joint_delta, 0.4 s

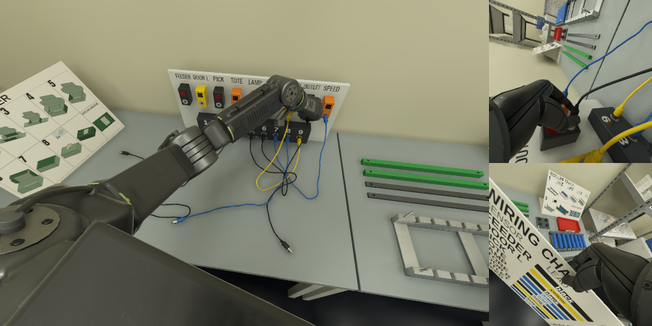R joints 42 113 -43 66 108 -72 -7, 287 -727 1273, -16 11 -98, 83 -52 -19, 0, tips 13 34 104, 18 43 105, 4 43 104, -10 42 102, -23 41 92. L joints 55 10 -43 56 56 -51 -68, 700 42 1029, 53 9 -85, -18 98 -1, 2, tips 13 -29 104, 13 -50 105, 6 -38 52, -9 -36 47, -18 -35 43. Torso joints 872. Base. Head 23 54. Camera 119 24 1532, 53 23 -81, 39 -92 0

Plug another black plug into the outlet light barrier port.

R498500503500499499501500t502531482i497478487m500494496r501497499l500500500 L505497503483508504486498t503469485i506529483m500500501r500500501l500500500
